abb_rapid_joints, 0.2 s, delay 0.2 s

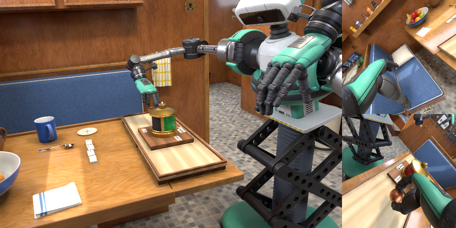R joints 110 68 -101 85 130 -85 -94, 491 -321 101, 0 0 -100, -29 96 0, 37, tips 15 19 125, 23 71 126, 6 71 125, -10 41 57, -21 40 52. L joints 28 67 35 124 77 -109 20, 410 400 301, 0 0 -100, -100 0 0, 96, tips 15 12 123, 21 -106 124, 4 -106 125, -13 -107 122, -28 -104 102. Torso joints 154. Base. Camera 807 832 471, -31 -89 -32, -94 35 -5
T_ROB_R: MoveAbsJ [109.6,68.2,-101.2,85.2,129.6,-85.5,-93.7], vmax, fine, tool0;
T_ROB_R: g_MoveTo 36.9;
T_ROB_R: Set_thumb [15.2,18.7,124.5];
T_ROB_R: Set_index [23.4,70.6,125.7];
T_ROB_R: Set_middle [6.5,70.6,125.3];
T_ROB_R: Set_ring [-9.6,41.0,57.1];
T_ROB_R: Set_little [-21.2,40.2,51.8];
T_ROB_L: MoveAbsJ [27.7,67.1,35.0,124.0,77.3,-109.5,20.5], vmax, fine, tool0;
T_ROB_L: g_MoveTo 96.0;
T_ROB_L: Set_thumb [15.1,12.0,123.1];
T_ROB_L: Set_index [21.1,-105.7,124.2];
T_ROB_L: Set_middle [4.0,-106.2,125.3];
T_ROB_L: Set_ring [-12.5,-106.9,121.5];
T_ROB_L: Set_little [-28.1,-104.4,102.2];
Set_torso [154.2];
Set_base [0.0,0.0,0.0];

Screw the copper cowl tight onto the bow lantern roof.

T_ROB_R: MoveAbsJ [114.5,56.2,-98.7,81.8,131.8,-100.1,-102.1], vmax, fine, tool0;
T_ROB_R: g_MoveTo 22.2;
T_ROB_R: Set_thumb [15.2,31.7,122.5];
T_ROB_R: Set_index [22.6,64.0,124.5];
T_ROB_R: Set_middle [6.3,64.0,123.3];
T_ROB_R: Set_ring [-10.1,43.4,55.8];
T_ROB_R: Set_little [-21.1,41.0,51.2];
T_ROB_L: MoveAbsJ [27.4,66.7,34.9,124.1,76.9,-109.3,20.3], vmax, fine, tool0;
Set_torso [156.0];
